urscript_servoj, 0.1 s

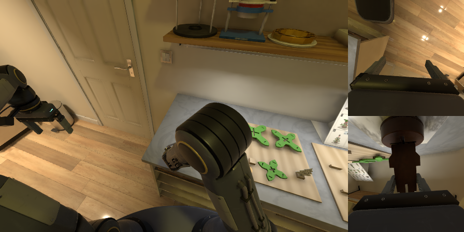R joints -63 49 -28 125 -88 65 155, 451 -147 989, 71 -63 -30, 66 75 -1, 54. L joints 3 11 -26 78 -13 83 -27, 399 463 1103, 0 0 -100, 0 100 0, 110. Torso joints 505. Base. Camera 53 0 1521, 70 -2 -71, -3 -100 0
servoj([-1.0967, 0.8546, -0.4947, 2.1800, -1.5359, 1.1350, 2.6980]) # right
rq_move(130) # right
servoj([0.0566, 0.1879, -0.4466, 1.3627, -0.2295, 1.4440, -0.4794]) # left
rq_move(0) # left
set_torso([0.505])
set_base([0.000, 0.000, 0.0000])

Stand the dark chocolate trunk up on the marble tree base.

servoj([-1.0950, 0.8626, -0.4927, 2.1818, -1.5380, 1.1340, 2.7086]) # right
rq_move(142) # right
